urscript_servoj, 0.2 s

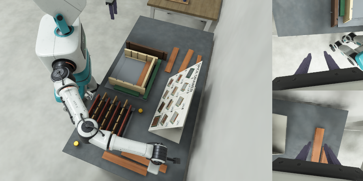R joints 96 71 -106 51 -82 83 9, 438 -655 43, 0 0 -100, -50 -87 0, 57. L joints 98 84 -75 117 102 -110 10, 341 402 186, 0 0 -100, -42 -91 0, 56. Torso joints 361. Base. Camera 326 -767 1021, 8 50 -86, 99 -15 0
servoj([1.6803, 1.2438, -1.8527, 0.8868, -1.4320, 1.4555, 0.1518]) # right
rq_move(141) # right
servoj([1.7139, 1.4654, -1.3112, 2.0411, 1.7774, -1.9212, 0.1789]) # left
rq_move(144) # left
set_torso([0.361])
set_base([0.000, 0.000, 0.0000])

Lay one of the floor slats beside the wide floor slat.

servoj([1.6753, 1.2428, -1.8472, 0.8844, -1.4334, 1.4558, 0.1508]) # right
servoj([1.7263, 1.4556, -1.3007, 2.0306, 1.7879, -1.9420, 0.1830]) # left
set_torso([0.354])
